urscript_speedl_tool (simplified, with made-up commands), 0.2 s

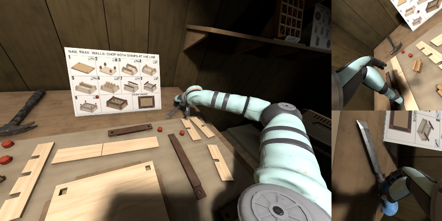R 146 381 589, 37 79 50, -80 0 60, 19, tips 13 23 104, 18 54 105, 3 56 105. L -437 212 14, 0 100 0, 56 0 -83, 81, tips 13 10 103, 18 -89 104, 3 -90 105. Base. Head -35 25. Camera 400, 8 59 80, 99 -14 0

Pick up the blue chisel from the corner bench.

right: speedl(in_tool([0.005, -0.006, -0.003, 0.04, -0.01, 0.04]), a=5)
right: rq_move(241)
right: set_thumb([0.000, 0.000, 0.000])
right: set_index([0.000, 0.000, 0.000])
right: set_middle([0.000, 0.000, 0.000])
left: speedl(in_tool([0.000, 0.000, 0.000, 0.00, 0.00, 0.00]), a=5)
left: rq_move(0)
left: set_thumb([0.000, 0.000, 0.000])
left: set_index([0.000, 0.000, 0.000])
left: set_middle([0.000, 0.000, 0.000])
set_base([0.000, 0.000, 0.00])
set_head([0.00, 0.00])
